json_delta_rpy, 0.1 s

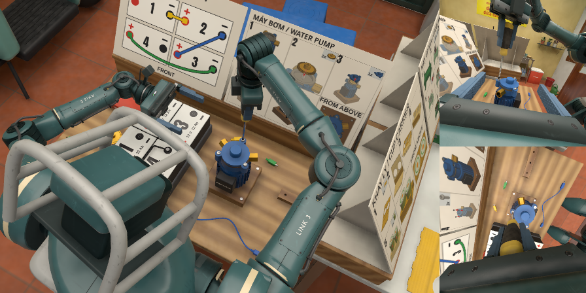R 509 -20 310, 0 -1 -100, -86 -51 0, 29. L 466 128 244, 0 -100 0, -100 0 0, 110. Base. Camera -98 -231 1163, 48 22 -85, 47 -88 3

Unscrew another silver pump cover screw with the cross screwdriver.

{"right": {"position": {"x": -1.3, "y": 1.0, "z": 0.0}, "rotation": {"roll": -0.1, "pitch": -0.3, "yaw": 2.2}, "grip": 0.00}}
